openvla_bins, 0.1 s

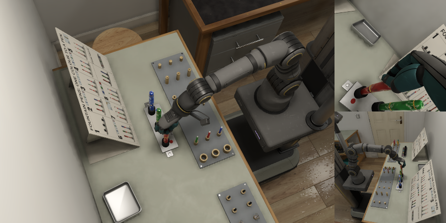R -1 66 1244, -3 43 90, -92 34 -19, 0, tips 19 42 100, 14 46 104, 3 49 106. Base. Camera 2148, 3 -43 -90

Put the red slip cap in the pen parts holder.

128 128 128 128 128 128 0 128 129 128 128 128 128 128 127 128 128 128 128
